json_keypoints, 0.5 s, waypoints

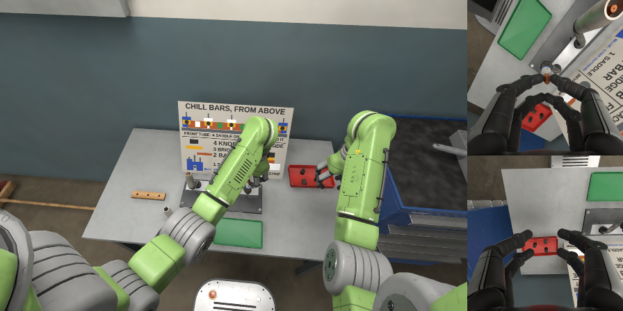R 464 -281 1041, 0 0 -100, -1 100 0, 39, tips 18 -27 146, 18 28 146, -18 28 147, -18 -27 146. L 485 -33 983, 0 0 -100, 80 61 0, 9, tips 18 15 146, 18 -10 146, -18 -6 146, -18 5 146. Base. Head 5 55. Camera 106 5 1666, 57 5 -82, 9 -100 0
{"right": {"points": [464.1, -281.6, 1160.6, 463.9, -310.9, 1040.6, 463.6, -251.9, 1040.6], "thumb": [18.1, -27.2, 146.2], "index": [18.4, 27.9, 146.4], "middle": [-18.4, 27.9, 146.6], "ring": [-18.4, -27.5, 146.4]}, "left": {"points": [485.6, -32.8, 1103.3, 496.8, -24.4, 983.2, 474.1, -41.6, 983.3], "thumb": [18.2, 14.6, 145.8], "index": [18.4, -9.9, 145.7], "middle": [-18.4, -5.8, 145.6], "ring": [-18.4, 4.8, 145.9]}, "base": [0.0, 0.0, 0.000], "head": [0.086, 0.959]}

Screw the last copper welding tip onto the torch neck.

{"right": {"points": [463.8, -281.6, 1160.7, 463.7, -311.1, 1040.7, 463.4, -251.8, 1040.7], "thumb": [18.1, -26.4, 146.1], "index": [18.4, 27.6, 146.4], "middle": [-18.4, 28.1, 146.6], "ring": [-18.4, -27.7, 146.4]}, "left": {"points": [479.3, -35.2, 1103.3, 488.6, -32.8, 983.3, 469.3, -38.0, 983.4], "thumb": [18.2, 3.4, 141.2], "index": [18.4, 6.5, 138.0], "middle": [-18.4, 10.3, 137.0], "ring": [-18.4, -12.0, 137.1]}, "base": [0.1, 0.0, 0.000], "head": [0.087, 0.959]}
